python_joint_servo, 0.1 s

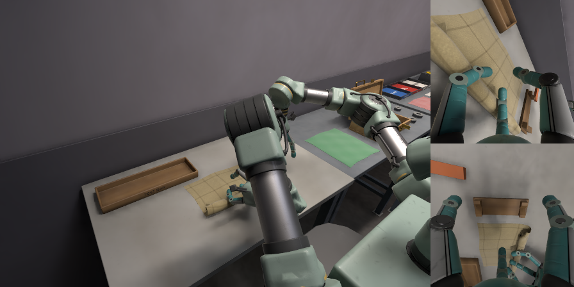R joints 109 37 -97 85 -115 117 37, 543 -229 93, 0 0 -100, -88 47 0, 142, tips 0 -83 146, 71 41 147, -71 41 146. L joints 130 -13 -136 130 -163 92 130, 497 -16 47, 89 -3 -46, 46 -2 89, 44, tips 0 30 146, 26 -14 146, -26 -15 147. Torso joints 254. Base. Camera 47 394 618, 68 -48 -55, -56 -83 2
right.servo_j([1.905, 0.647, -1.699, 1.492, -2.003, 2.047, 0.647])
right.gripper.move(0.142)
right.move_thumb(0.000, -0.083, 0.146)
right.move_index(0.071, 0.041, 0.147)
right.move_middle(-0.071, 0.041, 0.146)
left.servo_j([2.262, -0.229, -2.374, 2.272, -2.842, 1.606, 2.266])
left.gripper.move(0.044)
left.move_thumb(0.000, 0.030, 0.146)
left.move_index(0.026, -0.014, 0.146)
left.move_middle(-0.026, -0.015, 0.147)
torso.move(0.254)
base.move(0.000, 0.000, 0.000)

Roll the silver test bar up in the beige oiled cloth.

right.servo_j([1.905, 0.646, -1.700, 1.489, -2.003, 2.047, 0.645])
left.servo_j([2.253, -0.239, -2.386, 2.272, -2.858, 1.615, 2.276])
left.gripper.move(0.051)
left.move_thumb(0.000, 0.031, 0.146)
left.move_index(0.028, -0.023, 0.147)
left.move_middle(-0.027, -0.023, 0.147)
